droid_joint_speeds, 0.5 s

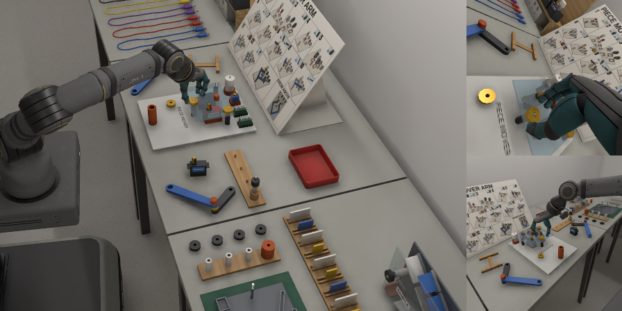R joints 64 42 94 103 -38 46 -8, 495 110 79, 0 -1 -100, 73 69 0, 36, tips 13 15 104, 18 64 106, 4 64 105. Torso joints 344. Camera 353 -1159 1134, 14 69 -71, 99 -16 4

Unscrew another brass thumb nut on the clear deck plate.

[-0.41, -0.92, -0.56, 0.09, 0.03, -0.06, 1.53, 0.55, 0.000, 0.000, 0.000, 0.000, 0.000, 0.000, 0.000, 0.000, 0.000, 0.000]
